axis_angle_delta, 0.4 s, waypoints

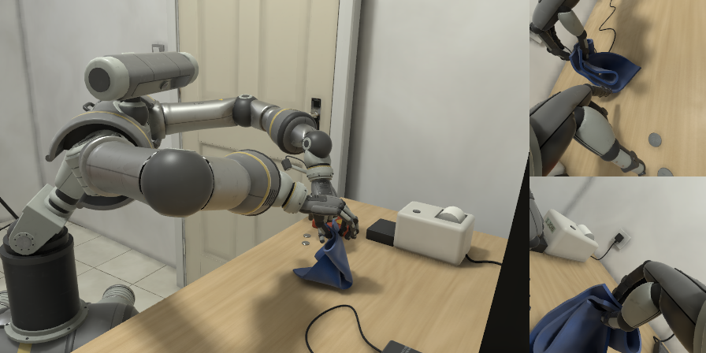R 715 -256 108, 45 -10 -89, 87 -18 46, 11, tips 14 18 105, 17 37 99, 3 48 105, -11 60 102, -23 64 92. L 706 -102 56, 0 12 -99, -4 99 12, 64, tips 13 10 103, 20 -107 95, 5 -26 62, -7 -21 64, -15 -23 72. Camera 419 -1068 500, 15 94 -30, 99 -15 3

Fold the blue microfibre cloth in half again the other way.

right position: 0.3 0.0 -0.1; rotation: 0.11 -0.19 0.98 1.9; gripper: 1.1; thumb: 0.0 0.1 0.0; index: 0.0 0.0 0.0; middle: 0.1 0.0 0.0; ring: 0.0 0.1 0.1
left position: -0.5 0.3 -0.2; rotation: 0.68 0.73 -0.08 0.3; gripper: 6.7; thumb: 0.1 0.1 0.0; index: 0.0 -0.3 -0.2; middle: 0.0 -0.6 -0.7; ring: -0.1 -0.4 -0.9; little: 0.2 0.0 -0.8
